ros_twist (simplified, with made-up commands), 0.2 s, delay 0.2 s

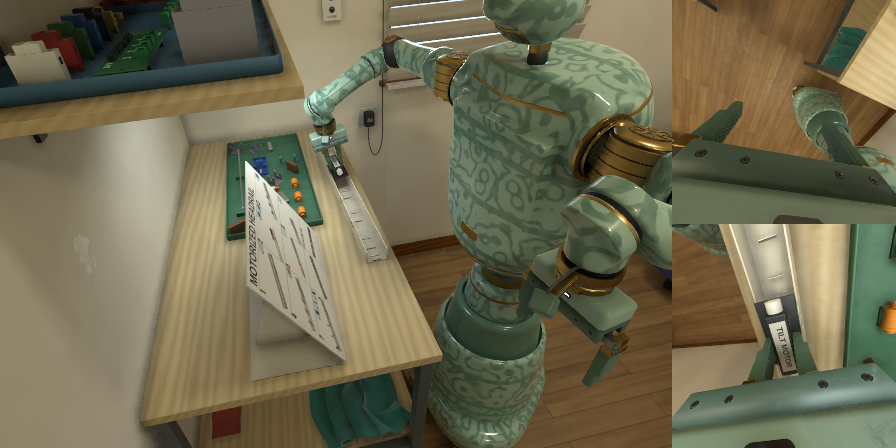R 294 -515 65, -18 3 -98, 98 -13 -18, 25. L 310 384 247, 0 0 -100, 0 -100 0, 110. Base. Camera 691 605 735, -26 -75 -61, -93 37 -6

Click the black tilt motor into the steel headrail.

right_twist: {linear: {x: -0.006, y: 0.003, z: -0.010}, angular: {x: -0.03, y: -0.25, z: 0.00}}
right_gripper: {position: 0.000}
left_twist: {linear: {x: 0.000, y: 0.000, z: 0.000}, angular: {x: 0.00, y: 0.00, z: 0.00}}
left_gripper: {position: 0.110}
cmd_vel: {linear: {x: 0.000, y: 0.000}, angular: {z: 0.00}}
